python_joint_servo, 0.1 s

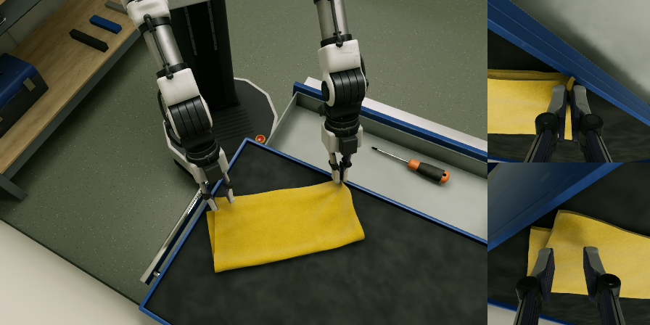R joints 122 -14 69 12 -30 -6, 749 -111 1010, 38 7 -92, -18 98 0, 28. L joints 119 -9 66 6 -29 -1, 769 160 997, 40 -4 -92, 8 100 -1, 4. Torso joints 700. Camera 1087 -117 1766, -47 9 -88, 28 96 -5
right.servo_j([2.129, -0.240, 1.198, 0.205, -0.524, -0.106])
right.gripper.move(0.028)
left.servo_j([2.075, -0.149, 1.145, 0.112, -0.514, -0.024])
left.gripper.move(0.004)
torso.move(0.700)

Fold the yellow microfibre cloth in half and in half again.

right.servo_j([2.142, -0.271, 1.231, 0.199, -0.511, -0.042])
left.servo_j([2.068, -0.131, 1.124, 0.103, -0.528, -0.033])
left.gripper.move(0.000)
